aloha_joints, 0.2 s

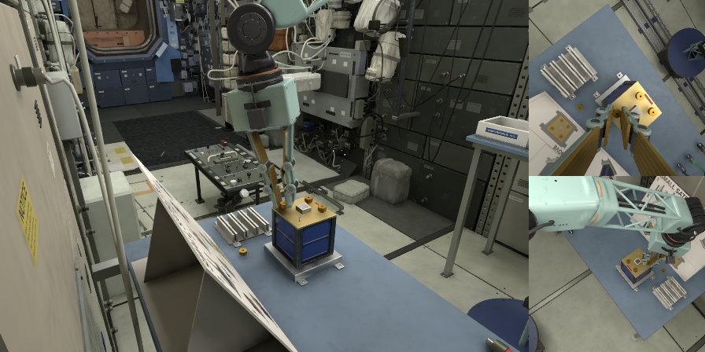R joints 21 55 67 5 68 114, 898 -309 975, -14 13 -98, -66 73 19, 16. Torso joints 152. Camera 1262 250 1327, -45 -79 -42, -87 50 -1
[0.369, 0.957, 1.172, 0.079, 1.189, 1.998, 0.09, 0.152]

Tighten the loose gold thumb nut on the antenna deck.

[0.368, 0.961, 1.166, 0.076, 1.193, 2.356, 0.07, 0.152]
